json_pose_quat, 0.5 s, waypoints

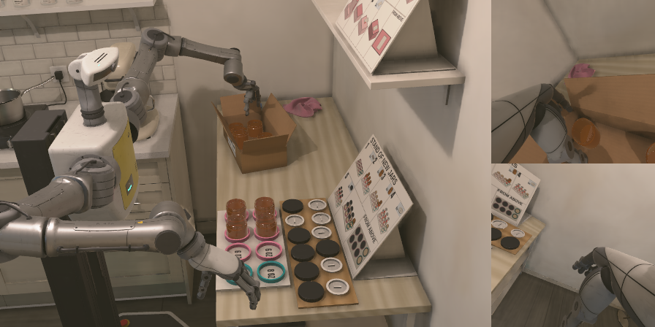R 446 -515 252, 0 0 -100, 99 -17 0, 104, tips 9 -10 133, 25 112 135, 6 113 135, -11 113 131. L 507 717 152, 4 -1 -100, -46 -89 -1, 54, tips 11 -3 134, 16 -99 135, 7 -47 80, -11 -44 71. Base. Camera 539 -1391 1101, -3 86 -50, 100 1 -5
{"right": {"position": [0.446, -0.515, 0.252], "rotation": [0.000, -0.766, -0.643, -0.001], "gripper": 0.104, "thumb": [0.009, -0.010, 0.133], "index": [0.025, 0.112, 0.135], "middle": [0.006, 0.113, 0.135], "ring": [-0.011, 0.113, 0.131]}, "left": {"position": [0.507, 0.717, 0.152], "rotation": [0.002, 0.971, -0.237, 0.022], "gripper": 0.054, "thumb": [0.011, -0.003, 0.134], "index": [0.016, -0.099, 0.135], "middle": [0.007, -0.047, 0.080], "ring": [-0.011, -0.044, 0.071]}, "base": [0.000, 0.000, 0.000]}

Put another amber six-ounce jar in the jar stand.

{"right": {"position": [0.446, -0.514, 0.253], "rotation": [0.001, -0.766, -0.643, -0.001], "middle": [0.007, 0.113, 0.135]}, "left": {"position": [0.511, 0.755, 0.113], "rotation": [-0.004, 0.971, -0.236, 0.026], "thumb": [0.011, -0.002, 0.134], "ring": [-0.011, -0.044, 0.072]}}
